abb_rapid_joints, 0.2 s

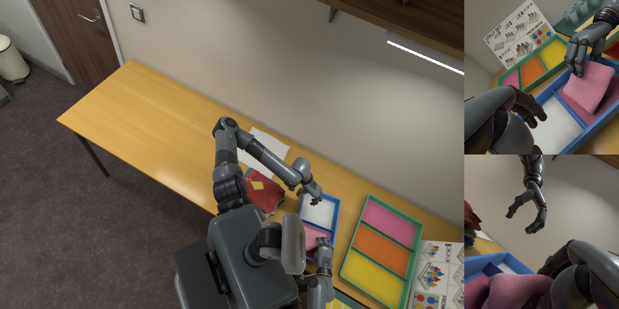R joints 2 49 -46 117 75 0 -42, 468 -35 889, 43 54 -72, 45 57 69, 9, tips 17 34 123, 25 59 125, 6 60 125, -13 54 121. L joints 31 78 -52 130 62 -42 13, 486 162 971, 0 0 -100, -65 76 0, 55, tips 16 -11 124, 27 -82 125, 6 -83 125, -16 -83 121. Torso joints 741. Base. Camera -136 -54 2115, 29 42 -86, 91 -40 11
T_ROB_R: MoveAbsJ [1.8,48.6,-46.2,117.1,74.9,0.2,-41.9], vmax, fine, tool0;
T_ROB_R: g_MoveTo 9.2;
T_ROB_R: Set_thumb [16.8,33.9,123.2];
T_ROB_R: Set_index [24.6,59.4,124.6];
T_ROB_R: Set_middle [5.6,59.7,124.6];
T_ROB_R: Set_ring [-13.2,53.8,120.8];
T_ROB_L: MoveAbsJ [31.2,77.9,-52.2,129.7,61.6,-42.3,12.6], vmax, fine, tool0;
T_ROB_L: g_MoveTo 55.2;
T_ROB_L: Set_thumb [16.5,-10.8,123.6];
T_ROB_L: Set_index [26.8,-82.3,124.7];
T_ROB_L: Set_middle [5.6,-82.6,124.5];
T_ROB_L: Set_ring [-15.8,-82.7,120.7];
Set_torso [741.0];
Set_base [0.0,0.0,0.0];

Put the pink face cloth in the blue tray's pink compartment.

T_ROB_R: MoveAbsJ [0.1,46.2,-43.9,116.7,73.9,-2.9,-42.6], vmax, fine, tool0;
T_ROB_R: g_MoveTo 0.0;
T_ROB_R: Set_thumb [16.8,36.3,123.3];
T_ROB_R: Set_index [24.6,56.7,123.8];
T_ROB_R: Set_middle [5.6,57.7,124.7];
T_ROB_R: Set_ring [-13.2,53.4,120.8];
T_ROB_L: MoveAbsJ [31.2,77.9,-52.1,129.8,61.6,-42.2,12.6], vmax, fine, tool0;
T_ROB_L: g_MoveTo 55.3;
T_ROB_L: Set_thumb [16.6,-11.1,123.6];
T_ROB_L: Set_index [26.7,-82.2,124.7];
T_ROB_L: Set_middle [5.6,-82.5,124.5];
T_ROB_L: Set_ring [-15.7,-82.3,120.8];
